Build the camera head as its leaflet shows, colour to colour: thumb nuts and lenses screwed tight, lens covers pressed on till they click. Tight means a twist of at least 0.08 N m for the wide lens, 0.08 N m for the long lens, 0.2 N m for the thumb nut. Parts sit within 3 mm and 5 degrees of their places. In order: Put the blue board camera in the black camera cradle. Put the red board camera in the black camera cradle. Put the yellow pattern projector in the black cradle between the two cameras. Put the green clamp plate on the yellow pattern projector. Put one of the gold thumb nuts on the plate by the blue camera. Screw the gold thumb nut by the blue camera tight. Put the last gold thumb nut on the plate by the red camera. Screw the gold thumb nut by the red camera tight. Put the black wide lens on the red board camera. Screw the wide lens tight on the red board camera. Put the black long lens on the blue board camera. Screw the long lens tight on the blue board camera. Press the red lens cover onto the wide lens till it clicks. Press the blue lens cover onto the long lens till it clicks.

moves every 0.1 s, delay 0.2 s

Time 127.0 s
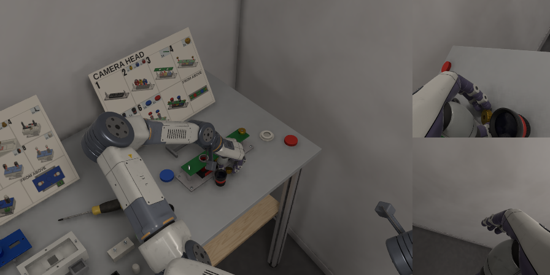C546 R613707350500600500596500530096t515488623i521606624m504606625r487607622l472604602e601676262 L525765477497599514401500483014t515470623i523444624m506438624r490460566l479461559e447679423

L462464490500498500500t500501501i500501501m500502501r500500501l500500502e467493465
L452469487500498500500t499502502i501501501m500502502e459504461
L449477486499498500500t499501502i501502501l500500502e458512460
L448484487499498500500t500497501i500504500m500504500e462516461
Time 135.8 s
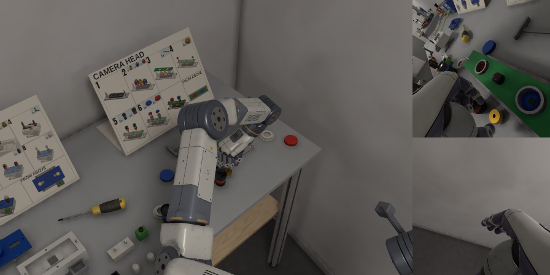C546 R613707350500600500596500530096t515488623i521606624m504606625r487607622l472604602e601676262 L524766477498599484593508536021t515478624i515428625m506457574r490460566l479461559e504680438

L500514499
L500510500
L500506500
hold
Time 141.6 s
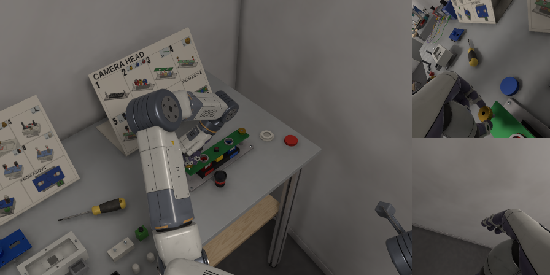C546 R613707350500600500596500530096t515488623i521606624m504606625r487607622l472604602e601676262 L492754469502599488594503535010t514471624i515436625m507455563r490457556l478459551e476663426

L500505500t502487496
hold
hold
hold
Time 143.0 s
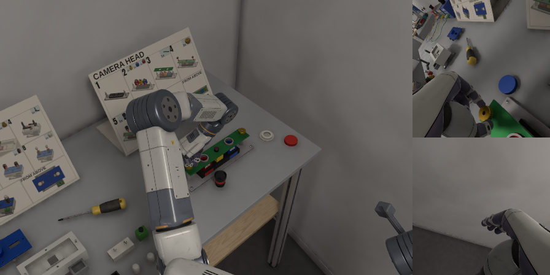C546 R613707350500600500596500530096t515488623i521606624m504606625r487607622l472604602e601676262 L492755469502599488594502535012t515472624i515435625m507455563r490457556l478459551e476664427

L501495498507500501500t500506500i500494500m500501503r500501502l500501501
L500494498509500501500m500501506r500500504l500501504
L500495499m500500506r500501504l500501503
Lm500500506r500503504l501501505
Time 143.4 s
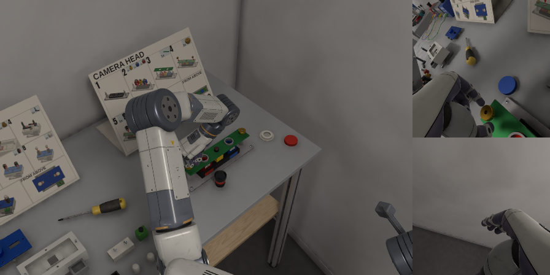C546 R613707350500600500596500530096t515488623i521606624m504606625r487607622l472604602e601676261 L492754469501600498594500535020t515477624i515429625m507456566r490458558l478459553e475660424

Lm499500505r500503504l501501504
L500500501500500500500m499500504r500502504l501501504
L500500500r500500502
Lt500501501i500498501m500500502
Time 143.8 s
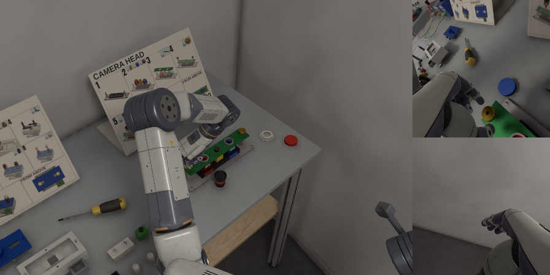C546 R613707350500600500596500530096t515488623i521606624m504606625r487607622l472604602e601676262 L492753469501600500594500535021t514478624i515428626m506456573r490461564l479461558e475659423

Lt500508502i501490502m500500512
Lt500520502i502482501m499486535r500500501
Lt501528499i505477499m498463547
Lt501525497i506480498m499443537r500500502
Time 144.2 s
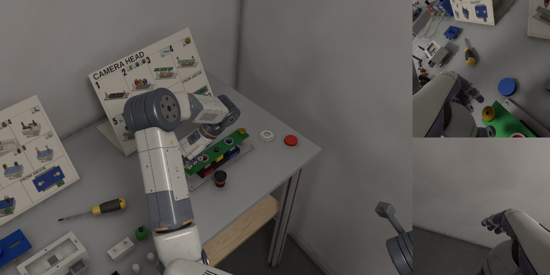C546 R613707350500600500596500530096t515488623i521606624m504606625r487607622l472604602e601676262 L492753468501600500594500535036t514487626i516417627m506456589r490460564l479461559e475659423

Li506486498m501457516
Li504492498m502474501r500499501
Lm502488499
hold
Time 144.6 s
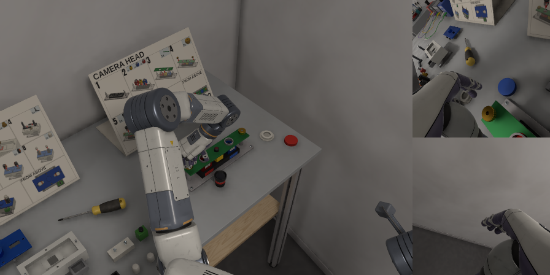C546 R613707350500600500596500530096t515488623i521606624m504606625r487607622l472604602e601676262 L492753468501600500594500535096t515512623i523396625m505401625r490460566l479461559e475659423

Lt500489501i500512501m500513500
L499501500501500501500i500512501m500512500
L499503501t500486501i500512500m500512500
L499504501t500488500i500510500m500512500
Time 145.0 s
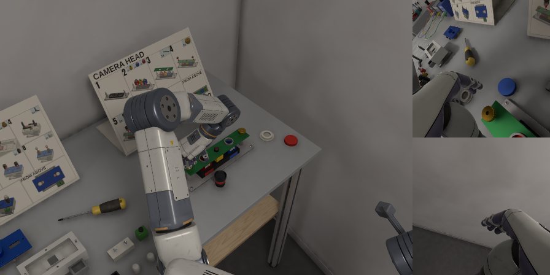C546 R613707350500600500596500530096t515488623i521606624m504606625r487607622l472604602e601676262 L492753469500600500594500535083t515503624i524405626m506406625r490460566l479461559e476659423

L500505500t500487500i500512500m500512500
L500505500t500487500i500512500m500512500
Lt500489500i500511500m500512500
L500501500t500490500i500512500m500512500
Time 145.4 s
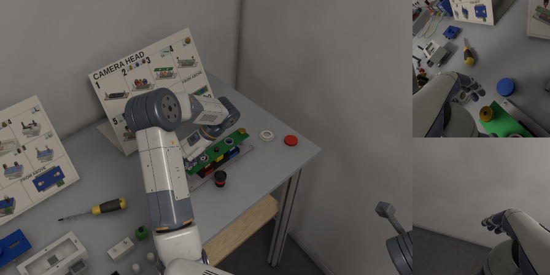C546 R613707350500600500596500530096t515488623i521606624m504606625r487607622l472604602e601676262 L492755469500600500594500535055t515488624i524419626m506419625r490460566l479461559e476660424

Lt500491500i500505500m500505500
Lt500498500i500505500m500504500
Lt500497500
hold
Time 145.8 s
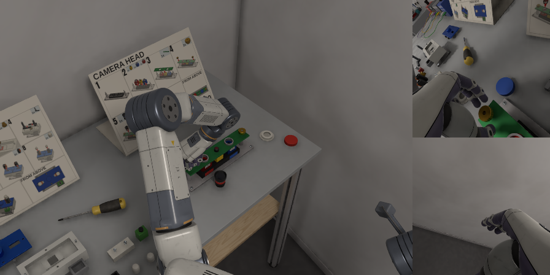C546 R613707350500600500596500530096t515488623i521606624m504606625r487607622l472604602e601676262 L492755469500600501594500535034t515478625i524428626m506429625r490460566l479461559e476660424

L500500500500501500500t500496500i500505500m500505500
L500500500499502500500t500495500i500506500m500505500
L500500500499504500500t500495500i500506500m500505500
L500500500500505500500t500495500i500506500m500505500
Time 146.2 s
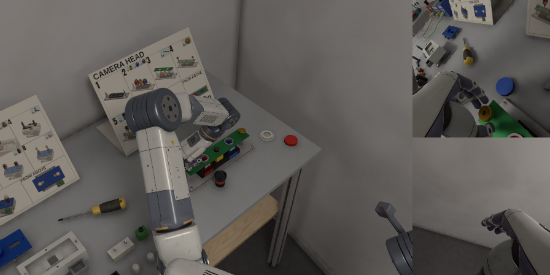C546 R613707350500600500596500530096t515488623i521606624m504606625r487607622l472604602e601676262 L492755469500600500594500534026t515475625i524434626m506434625r490460566l479461559e476660424

L500500500500508500500t500498500i500502500m500505500
L500500500500511500500t499500500m500505500
L500500500500519500500t500494499i499505499m500502499r500500499
L501500500500527500500t500488497i499507498m500503498r500500497l500499498
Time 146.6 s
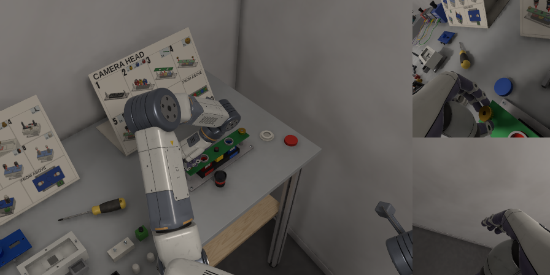C546 R613707350500600500596500530096t515488623i521606624m504606625r487607622l472604602e601676262 L491755469500600500597500524021t515473625i524437626m506438626r490460566l479461559e475659423

L500500500500539500500l501500497
L500500500500549500500r500500497l501500497e463499484
L500500500500555500500i499507498m500504498r500500497l501500498e450504481
L500500500500557499500t501488497m500505498r500500497l500500498
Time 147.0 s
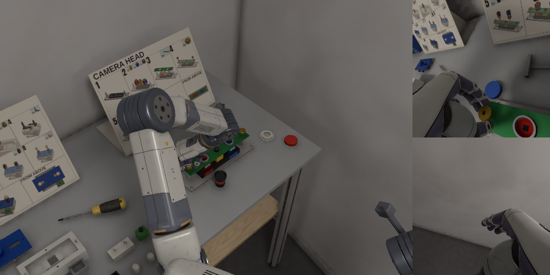C546 R614708350500600500596500530096t515488623i521606624m504606625r487607622l472604602e601676262 L491755469499600500596501474019t515471625i524437626m506438625r490460563l479461556e468657418

L500500500500557499500t501488496i499509497r500500497l500500498
L501500500501557500500t501486495m500506497r500500497l500500498
L501500499501556500500i498509497l500499498
L501500499500555500500t501486496r500499497l500499498e458511469
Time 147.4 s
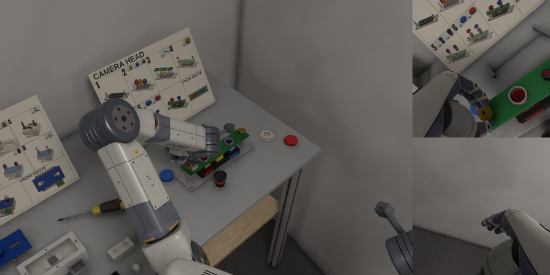C546 R613707350500600500596500530096t515488623i521606624m504606625r487607622l472604602e601676261 L491756469500600500549500413018t515471624i525438626m506438625r490460560l479461554e451657407

L501499499500547500500
L501499499500538499500e473513483
L501499499500533499500t502487497r500499499l500499499e474519487
L501500499500530499500e472525491
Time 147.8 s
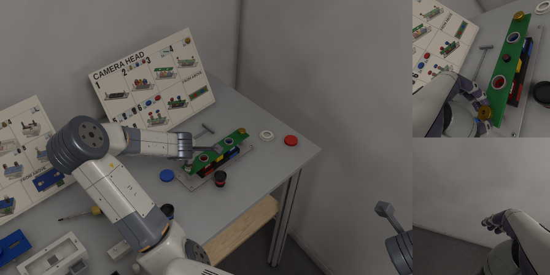C546 R613707350500600500596500530096t515488623i521606624m504606625r487607622l472604602e601676261 L491756469499600500485500401018t515470624i524437626m506437625r490459557l479460552e438660397

L500499500500530499500e470534493
L500499500500530500500r499499499e465549496
L501500499499530500500e464562498
L501500499499533500500t501491498i499507498m500505499r499499499
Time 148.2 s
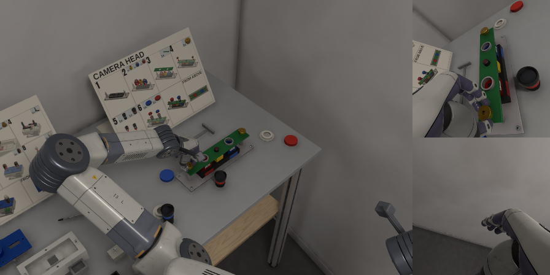C546 R613707350500600500596500530096t515488623i521606624m504606625r487607622l472604602e601676261 L491756469500600501446501416018t515470624i524437626m506438625r490458556l478459551e426674394

L501500499499537500500i499508498
L501500499500542500500i499507498
L500500499500548500500r500499500
L500500499500553500500t502489497i499507498m500506498
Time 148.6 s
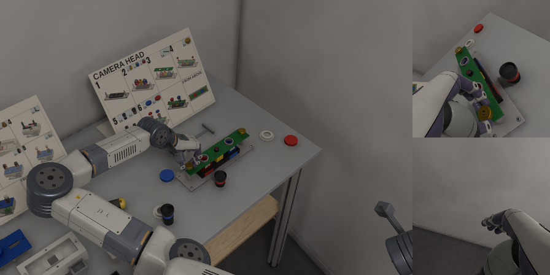C546 R613707350500600500596500530096t515488623i521606624m504606625r487607622l472604602e601676261 L492756469500600500409500459018t515471624i524438626m506438625r489457556l478459551e418697397

L500500499500556501500t502487496m500506497
L500500499500555501500t502490497i499506498m500505498
L500500499500538500500t502489497i498507498
L500500499499517500500t502487497m499506498
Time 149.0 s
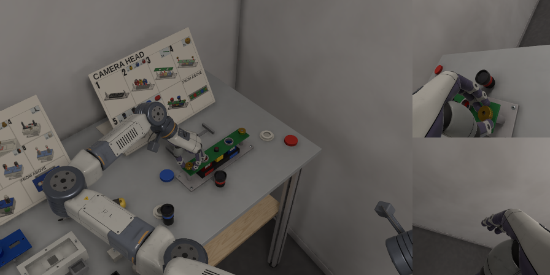C546 R613707350500600500596500530096t515488623i521606624m504606625r487607622l472604602e601676261 L492756469500600500403500524018t515471624i524438626m506438625r490457556l478459551e424710411

Lt501484496i498508498
L499500499500500501500t501486496i499507498m500504498
Lt501485496m500505498
L499500499500498501500t501492498i500504499m500503499
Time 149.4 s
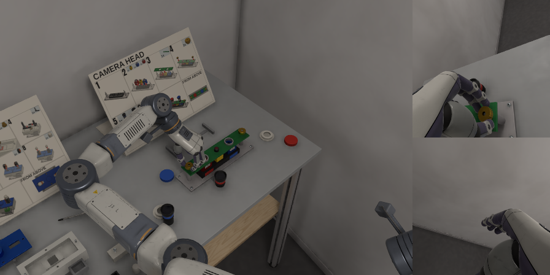C546 R613707350500600500596500530096t515488623i521606624m504606625r487607622l472604602e601676261 L492756469501600500408501539018t516471624i523438626m506439625r490457556l478459551e427711414

L499500499500497500500t500499500i500501500m500501500
L499500499500492500500t500502500i499498500m500498500
L499500499500484500500t500504500i499496500m500496500
L499500499500472501500t500505500i500492500m500493500r500501502l500501501
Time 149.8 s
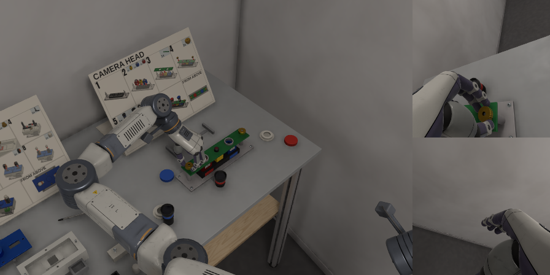C546 R613707350500600500596500530096t515488623i521606624m504606625r487607622l472604602e601676261 L492756469501600500406501535021t515473625i524438626m506438625r490457556l478459551e426711413

L499500500501458501500m500493500r500502503l500501503
L500500500501449500500t500501500i500497500m500496500r500502507
L500499500501446499500t500499500r500500504l501501505
L500499500501450499500r500500503
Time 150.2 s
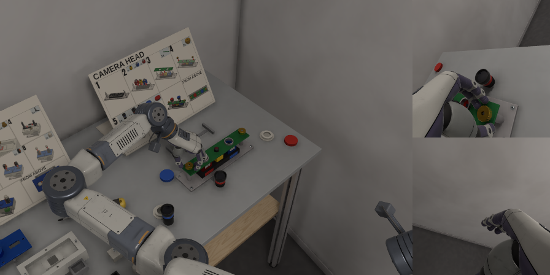C546 R613707350500600500596500530096t515488623i521606624m504606625r487607622l472604602e601676262 L491756469499600500401499483032t515478625i524430626m506430625r490459560l478460553e419706403

L500499500501457500500t500499500m501500500r500500502l500500503
L501499500501463500500r500500502l500500502
L501500500500466500500r500500502
L501500499500467499500r500500502l501500501e518462499
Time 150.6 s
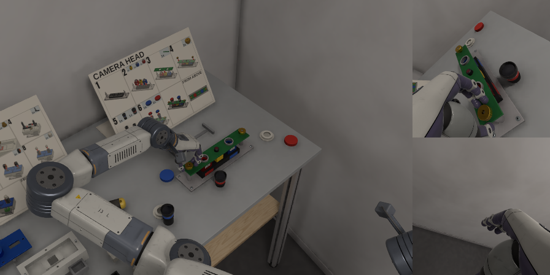C546 R613707350500600500596500530096t515488623i521606624m504606625r487607622l472604602e601676262 L491756469499600500434500425031t515476625i523431626m507430625r490459564l478460558e420686395

L501500499500468499500l501500501e505492502
L500500500500468499500r500501501e494517506
L499500501500464500500e492532515
L500500502501455500500e500530526
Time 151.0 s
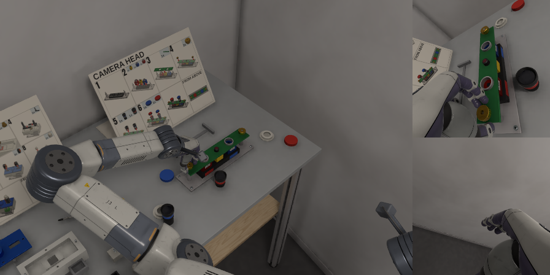C546 R613707350500600500596500530096t515488623i521606624m504606625r487607622l472604602e601676262 L492756468500600499467499406031t515476625i523431626m507430625r490459565l479460559e424679395

L501500501501448500500
L501500501500445501500
L501500500499444501500
L500501500499444501500
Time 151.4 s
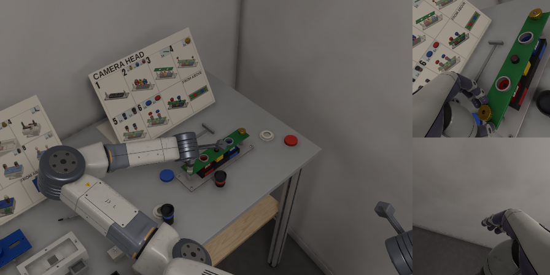C546 R613707350500600500596500530096t515488623i521606624m504606625r487607622l472604602e601676261 L492755469501600500532500405031t515476625i523431626m507430625r490460566l479460559e427686407

L500501500499444500500e538506541
L500501500499444501500e540495534
L500501499499444501500e543482526
L500501499499443501500e545474519
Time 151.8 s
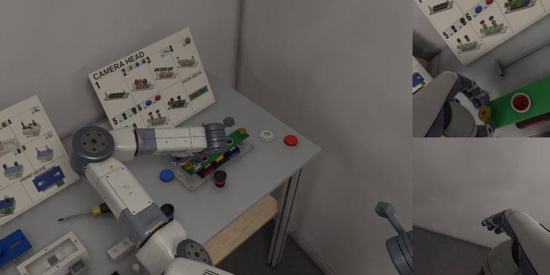C546 R613707350500600500596500530096t515488623i521606624m504606625r487607622l472604602e601676262 L492755469501600501589500454031t515476625i523431626m507430625r490460566l479460559e442686423

L500501499499443500500e544471513
L500501500499444500500e543471508
L500500500500452500500e537475504
L501499501500472500500
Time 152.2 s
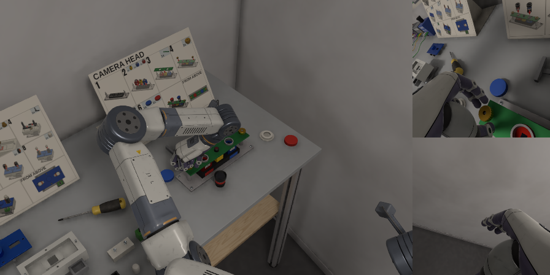C546 R613707350500600500596500530096t515488623i521606624m504606625r487607622l472604602e601676262 L491756469499600500595501531031t515476625i523431626m507430625r490460566l479460559e459675428

hold
hold
hold
hold
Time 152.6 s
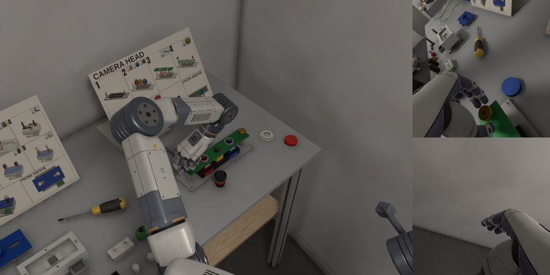C546 R613707350500600500596500530096t515488623i521606624m504606625r487607622l472604602e601676261 L492755469499600500584501554031t515476625i523431626m507430625r490460566l479460559e464672429

hold
L500501499500501499500t500494500i501507500m500505500e504494498
L500501499500502499500e505491496
L500500499501504500500t500494500i500507500m500505500
L500500500501505500500t500499499i500507499m500505500
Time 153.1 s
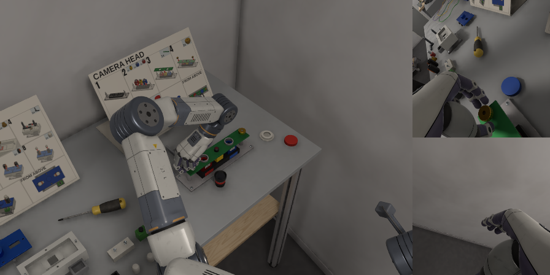C546 R613707350500600500596500530096t515488623i521606624m504606625r487607622l472604602e601676261 L492756469500600500585500552023t515473625i524436626m507434625r490460566l479460559e466671428

L500500500500508500500i499503499m500505500
L500500500499512500500m500505500
L501500500500519500500t500493499i499505499m500501499
L501500501500527500500t500488498i499508498m499502498r500500498l500500499
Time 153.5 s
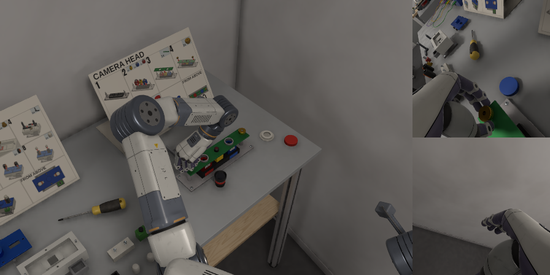C546 R613707350500600500596500530096t515488623i521606624m504606625r487607622l472604602e601676261 L492756468500600500590500543021t515474624i524437626m507439626r490460566l479460559e465670428

L500500501500540500500t501484496i499510497m499504497r500500497l500500497
L500500501500552500500t501488497
L500499500500558499500t502490498m500504499r500500497l501499498
L501499500500559499500t503489497m500504499r500500497l501499498
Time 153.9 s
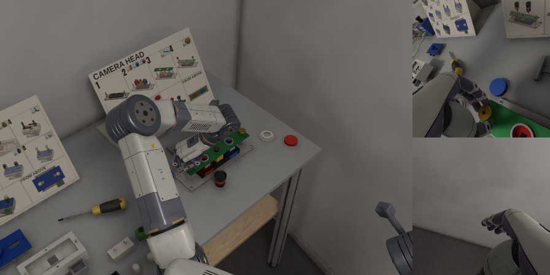C546 R613707350500600500596500530096t515488623i521606624m504606625r487607622l472604602e601676262 L492756469500600499600500492018t514471624i524437626m506438625r490460563l479460557e462665423

L501499500501559500500t503487497i498511497l501499498
L501500500501559500500t503486496m500505498r500500497l500500498
L502500500500559500500l500500498
L502500500500558500500i498512496r500499497l500500498e468498464
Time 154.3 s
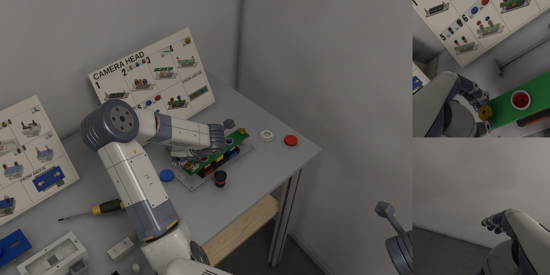C546 R613707350500600500596500530096t515488623i521606624m504606625r487607622l472604602e601676261 L491756469500600500562500421018t514470624i525437626m506439625r490460560l479459554e450660411

L502500499500550499500l500499498
L502500499500542499500
L502500499500537499500i497513496r500499499l500499499e481507484
L502500499500535499500e476516488
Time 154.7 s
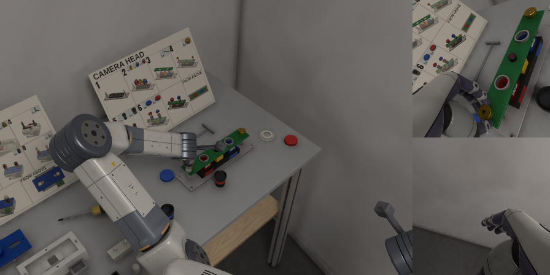C546 R613707350500600500596500530096t515488623i521606624m504606625r487607622l472604602e601676262 L491756469499600500495500400018t514470624i525437626m506438625r490459557l478459552e440660399

L502500498499532499500e475522492
L501499499499529500500r500499499e471534495
L501500499499529500500e463552496
L501500498499531499500
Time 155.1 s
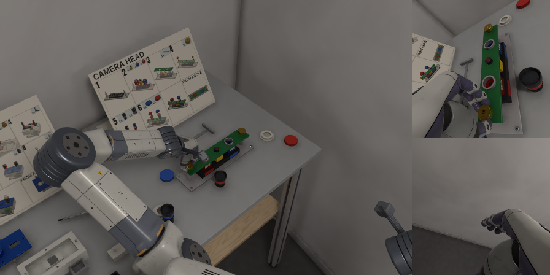C546 R613707350500600500596500530096t515488623i521606624m504606625r487607622l472604602e601676261 L491756469499600500451500413018t514470624i524437626m506438625r490458557l478458551e430668395

L501500498499535499500
L502500498499537500500
L502500498499543500500
L501500498498551500500
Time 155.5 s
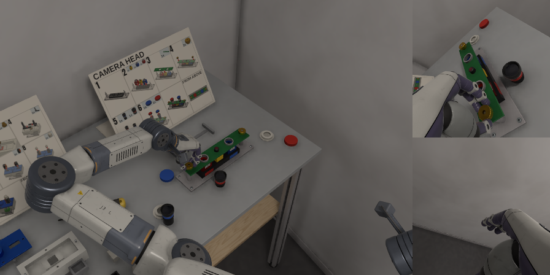C546 R613707350500600500596500530096t515488623i521606624m504606625r487607622l472604602e601676261 L491756469499600501417500444018t514470624i524437626m506438625r490457556l478458551e418692396

L501500498498558500500t505486497
L501500498498559500500
L501499497499545500500
L500499497499524500500
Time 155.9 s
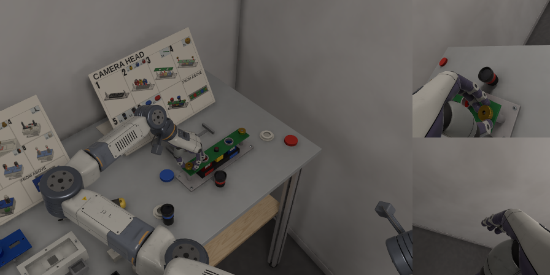C546 R613707350500600500596500530096t515488623i521606624m504606625r487607622l472604602e601676261 L492756469500600501401500514018t515471625i524437626m506439625r490457556l478458551e423708409

hold
hold
hold
L499500498499498501500t502489497i499508498m500502499
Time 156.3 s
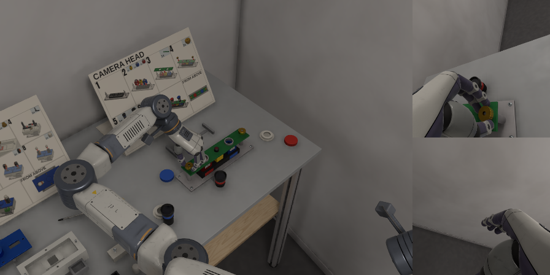C546 R613707350500600500596500530096t515488623i521606624m504606625r487607622l472604602e601676261 L492756469500600501406500535018t515472625i524438626m506440625r490457556l478458551e426710413

L499500498499495501500t501497499i500502499m500501499
L499500498499487500500t500501500i500499500m500499500
L499500498499477500500t501503500i500497500m500497500
L499500498499463500500t501505500i500493500m500494500r500500501
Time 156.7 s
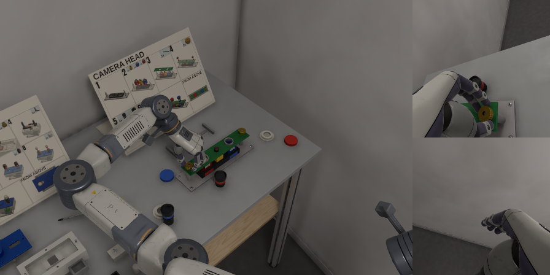C546 R613707350500600500596500530096t515488623i521606624m504606625r487607622l472604602e601676262 L492756469500600501404500528020t514473625i524437626m506439625r490457556l478458551e425709412

L499499499499452500500t501505499i499492499m500492500r500502503l500500503
L499499499500447500500t500501499i499495499r500502506l500502505
L500499499500448499500t500499500i500499500m501497501r500501504l500501503
L501499500500454499500i500501500l501502504
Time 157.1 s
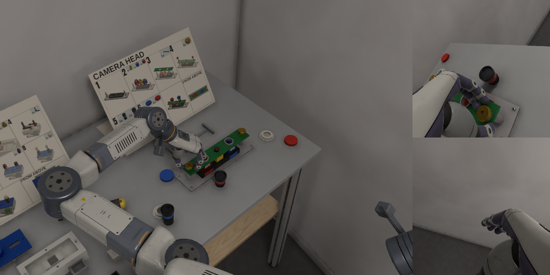C546 R613707350500600500596500530096t515488623i521606624m504606625r487607622l472604602e601676262 L491756469499600500404499470033t515478624i524430625m506431625r490459559l478459554e418702400

L501499500500460499500m500501500r500500502
L500499500501465500500t500499500m500501500l501501503
L500500500500467500500r500500502l500500502e527445498
L501500499500469499500r500500502e517471502
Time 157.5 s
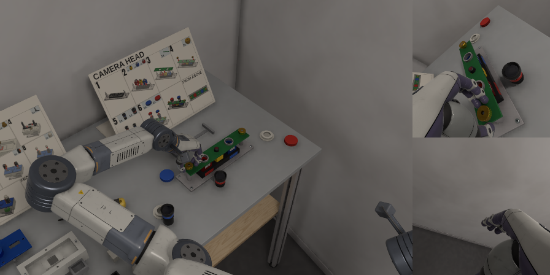C546 R613707350500600500596500530096t515488623i521606624m504606625r487607622l472604602e601676262 L491756469499600500436499423031t515476625i524431625m506431625r490459563l479461558e423679394

L501500500500469499500r500500502l500500501e501502505
L500500501501468500500r500500502e491522509
L500500502500462500500e498521518
L500500501500454500500
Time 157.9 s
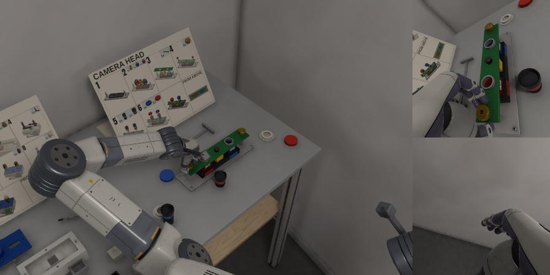C546 R613707350500600500596500530096t515488623i521606624m504606625r487607622l472604602e601676261 L492756468500600499474499403030t515476624i524431625m506431625r490459565l479461559e426676396

L501500500500447500500
L501500500500444501500
L500500501500444501500
L499501501499444501500e535506541
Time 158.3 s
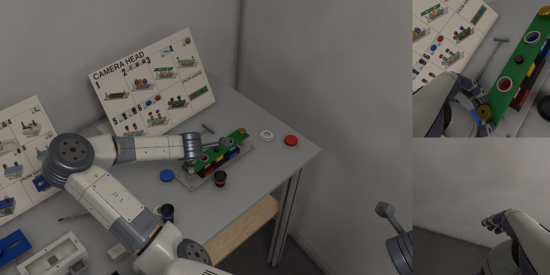C546 R613707350500600500596500529096t515488623i521606624m504606625r487607622l472604602e601676261 L492756468501600500541500409030t515476624i524431625m506431625r490459566l479461559e433678409

L499501500499444500500
L500501499499444500500e532512533
L500501499499444500500e535499526
L500501499498444501500e541483518
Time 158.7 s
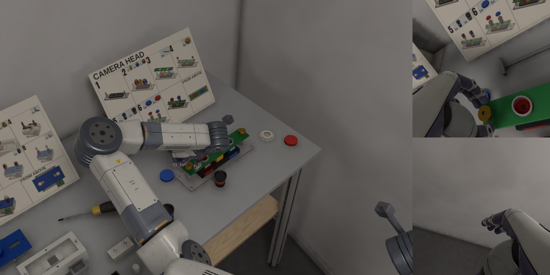C546 R613707350500600500596500530096t515488623i521606624m504606625r487607622l472604602e601676262 L492756469501600501593499462030t515476624i524431625m506431625r490459566l479461559e445681423

L500501499498444501500e544473511
L501500499499445500500e545472506
L501499500500460500500e533478502
L501499500500481499500
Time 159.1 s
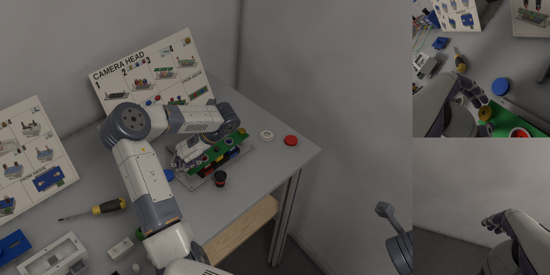C546 R613707350500600500596500530096t515488623i521606624m504606625r487607622l472604602e601676262 L491756468500600500592500538030t515476624i524431625m506431625r490459566l479461559e462673428

hold
L499500500
hold
hold
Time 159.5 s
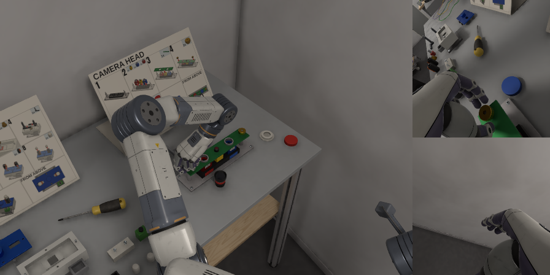C546 R613707350500600500596500530096t515488623i521606624m504606625r487607622l472604602e601676261 L492756468501600500584499553030t515476624i524431625m506431625r490459566l479461559e466670428

L500500500500501501500t500497500i500502500m500503500e504497499
L500500500500502501500t500495500i500505500m500505500e508493498
L500500500500504501500t500495500m500505500e508492498
L500500501500505500500t500495500i500505500m500505500e506492497
